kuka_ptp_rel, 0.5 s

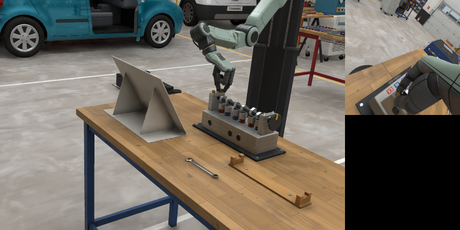R joints 33 41 61 38 -108 -93, 638 -219 1042, -1 0 -100, 32 95 0, 0, tips 20 40 149, 26 67 151, 8 52 86, -13 48 76. Torso joints 801. Base. Camera 2387 -59 1549, -92 -20 -35, -23 97 7

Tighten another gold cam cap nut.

PTP_REL {A1 0.62, A2 -4.22, A3 7.81, A4 0.28, A5 3.97, A6 10.98}
GRIP(0.0)
SET_thumb({thumb_x 0.3, thumb_y -0.8, thumb_z 1.4})
SET_middle({middle_x 0.0, middle_y 0.2, middle_z -5.7})
SET_ring({ring_x 0.0, ring_y 1.1, ring_z -4.7})
